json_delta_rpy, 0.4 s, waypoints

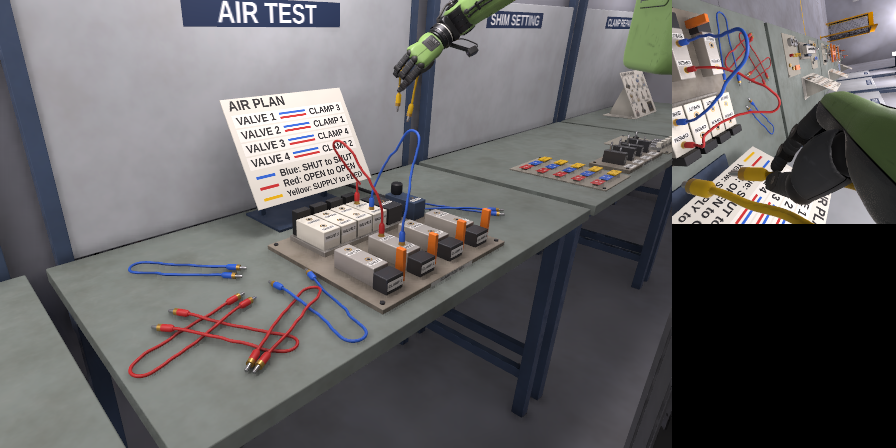R 438 -624 1227, 61 -16 -78, 26 97 0, 0, tips 19 39 124, 21 57 126, 6 32 90, -10 39 107. Base. Camera 358 613 1361, 18 -90 -39, -98 -20 0

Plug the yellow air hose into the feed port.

{"arm": {"position": {"x": -0.2, "y": 0.1, "z": -20.1}, "rotation": {"roll": -0.1, "pitch": 0.0, "yaw": 0.0}, "thumb": {"thumb_x": 0.6, "thumb_y": 1.7, "thumb_z": -0.7}, "index": {"index_x": -0.2, "index_y": -2.7, "index_z": -0.9}, "middle": {"middle_x": 0.0, "middle_y": 0.9, "middle_z": 1.6}, "ring": {"ring_x": 0.1, "ring_y": -1.8, "ring_z": -1.7}}}
